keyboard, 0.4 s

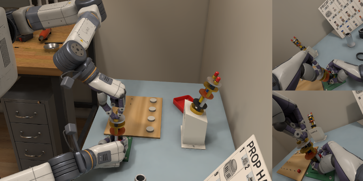R -57 610 744, 16 36 92, 99 -12 -12, 8, tips 22 30 124, 17 63 125, 6 43 72, -10 40 65, -21 39 58. L -60 507 732, 11 99 3, -99 10 11, 0, tips 16 -41 123, 17 -53 124, 7 -45 63, -10 -43 56, -22 -42 51. Base. Camera 1475, 0 50 87, 100 -1 0

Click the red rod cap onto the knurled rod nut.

L> r6 w1 thumb -1 22 7 index -4 -22 8
